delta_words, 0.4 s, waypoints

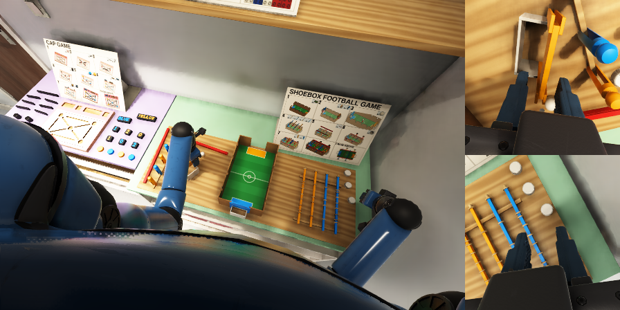R 479 714 210, 28 87 41, 83 0 -56, 32. L -176 835 426, 0 100 0, -67 0 74, 34. Base. Camera 909, 0 88 48, 100 0 0

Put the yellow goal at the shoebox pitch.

R right 0 L right 0 tipaway 0 close 34 B500500500
